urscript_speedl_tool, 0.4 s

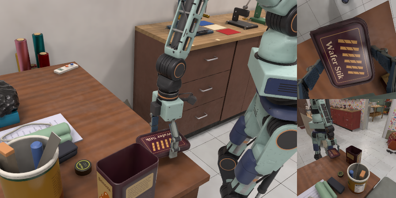R 79 589 742, -1 100 0, 45 0 -90, 120. Camera 1409, 3 49 87, 100 -5 0

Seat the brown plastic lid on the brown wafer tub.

speedl(in_tool([-0.005, 0.009, -0.146, 0.00, 0.01, -0.10]), a=5)
rq_move(49)
